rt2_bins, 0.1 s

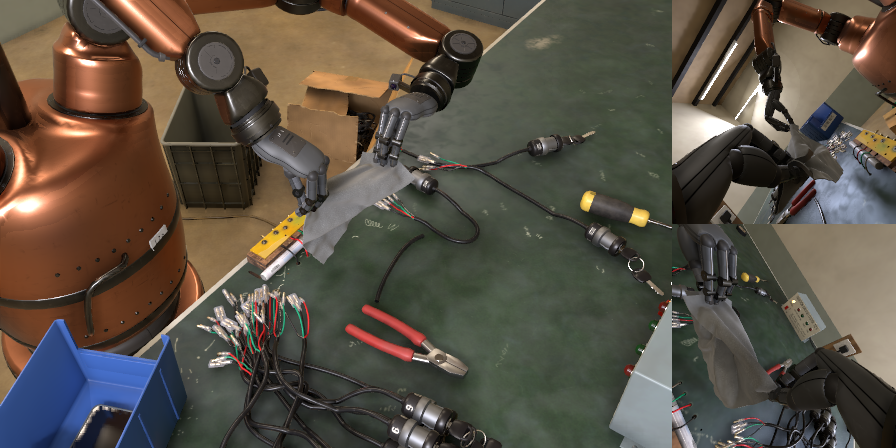R 471 119 165, 0 -1 -100, 97 26 0, 0, tips 11 34 105, 16 43 106, 3 42 106, -10 38 102. L 471 288 128, 3 -69 -73, -3 73 -69, 0, tips 11 -32 105, 15 -44 106, 4 -42 106, -10 -38 102. Camera 933 -371 755, -47 55 -69, 79 61 -5

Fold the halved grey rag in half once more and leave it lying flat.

0 125 127 127 124 141 129 255 128 128 128 128 128 128 128 128 128 128 128 128 125 127 126 127 129 126 255 128 128 128 128 128 128 128 128 128 128 128 128
